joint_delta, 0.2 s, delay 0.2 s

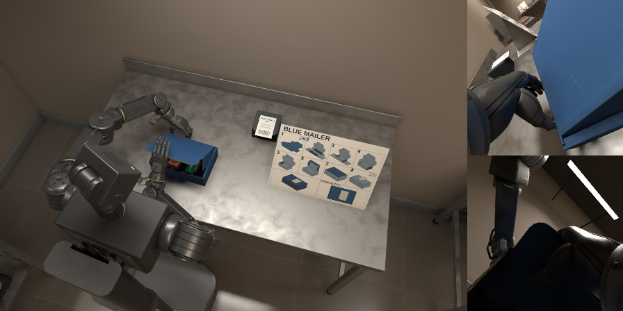R joints 15 2 -70 87 -110 -66 105, 447 114 193, 99 13 -11, 11 2 99, 66, tips 13 0 105, 18 79 105, 3 78 106, -10 80 102, -24 81 89. L joints 72 20 -99 40 132 -63 -78, 583 120 60, -17 -2 -99, -11 99 0, 60, tips 11 -3 104, 17 -76 105, 4 -75 106, -10 -76 102, -23 -78 91. Torso joints 782. Base. Camera -162 -439 1444, 46 19 -87, 37 -93 0

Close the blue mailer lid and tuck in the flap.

R526469478340403403639499t500500500i500500500m500500500r500501500l502497501 L500497501495501496498501t503500500i500500500m500500500r500500500l500500500 T499 B500500500
